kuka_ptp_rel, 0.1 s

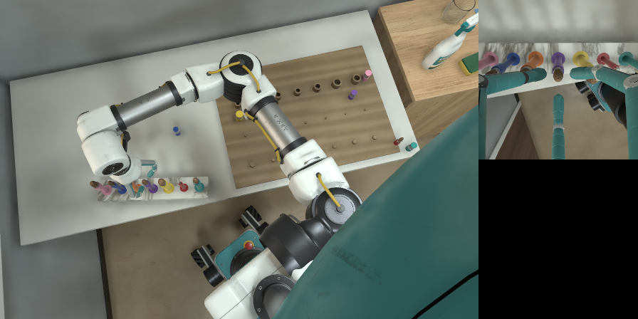R joints 87 12 -84 94 -95 96 58, 438 99 185, 2 -1 -100, -92 -40 -1, 36, tips 0 -24 199, 21 12 199, -21 12 200. Torso joints 380. Base. Camera 91 1 1212, 20 -16 -97, -62 -79 0

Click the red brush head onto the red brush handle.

PTP_REL {A1 0.53, A2 0.30, A3 0.43, A4 0.30, A5 0.59, A6 0.51, A7 0.02}
GRIP(35.1)
